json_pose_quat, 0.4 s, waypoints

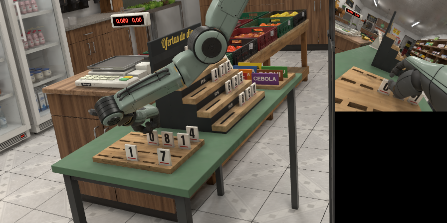R 531 24 855, 3 -43 -90, -41 -83 38, 0, tips 25 68 139, 27 104 150, 7 41 110, -13 46 71. Base. Camera 19 1319 1391, 30 -90 -32, -95 -27 -13
{"arm": {"position": [0.531, 0.024, 0.855], "rotation": [0.211, 0.955, -0.201, 0.062], "gripper": 0.000, "thumb": [0.025, 0.068, 0.139], "index": [0.027, 0.104, 0.150], "middle": [0.007, 0.041, 0.110], "ring": [-0.013, 0.046, 0.071]}, "base": [0.000, 0.000, 0.000]}

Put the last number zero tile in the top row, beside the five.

{"arm": {"position": [0.529, 0.020, 0.839], "rotation": [0.209, 0.955, -0.202, 0.066], "thumb": [0.023, 0.068, 0.139], "ring": [-0.013, 0.046, 0.072]}}
